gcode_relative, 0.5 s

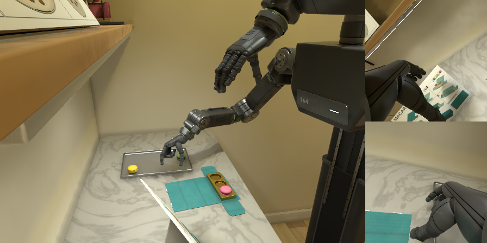R 540 -254 896, 22 43 -88, 91 -42 2, 41, tips 12 2 105, 12 76 105, 5 36 62, -8 34 55, -19 34 49. L 485 107 1282, 0 0 -100, -100 0 0, 81, tips 13 10 103, 18 -89 104, 3 -90 105, -11 -90 102, -24 -88 86. Base. Camera 768 563 1408, -30 -88 -37, -94 33 -2

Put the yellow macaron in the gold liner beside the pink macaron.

T1 G91 G1 X79.4 Y-86.9 Z-0.7 A4.5 B-0.7 C-17.6 S41.1
